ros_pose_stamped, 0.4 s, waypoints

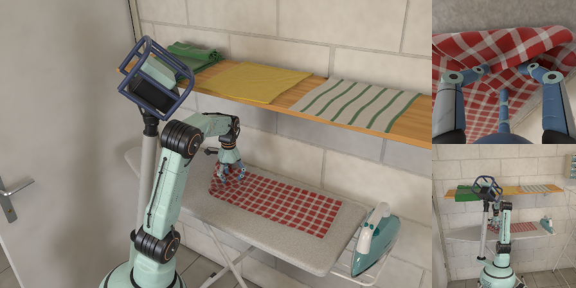R 276 340 900, -1 3 -100, 75 66 1, 59, tips 0 -37 146, 32 18 146, -33 19 147. Camera 116 -1027 1866, 7 86 -50, 99 -12 -7
pose: {position: {x: 0.2756, y: 0.3400, z: 0.9003}, orientation: {x: -0.410, y: -0.912, z: -0.013, w: 0.014}}
gripper: {position: 0.0586}
thumb: {thumb_x: 0.0000, thumb_y: -0.0372, thumb_z: 0.1464}
index: {index_x: 0.0322, index_y: 0.0182, index_z: 0.1465}
middle: {middle_x: -0.0327, middle_y: 0.0189, middle_z: 0.1470}

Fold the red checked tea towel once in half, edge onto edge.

pose: {position: {x: 0.2761, y: 0.3403, z: 0.8941}, orientation: {x: -0.410, y: -0.912, z: -0.013, w: 0.014}}
thumb: {thumb_x: 0.0000, thumb_y: -0.0373, thumb_z: 0.1464}
index: {index_x: 0.0323, index_y: 0.0182, index_z: 0.1464}
middle: {middle_x: -0.0325, middle_y: 0.0187, middle_z: 0.1470}
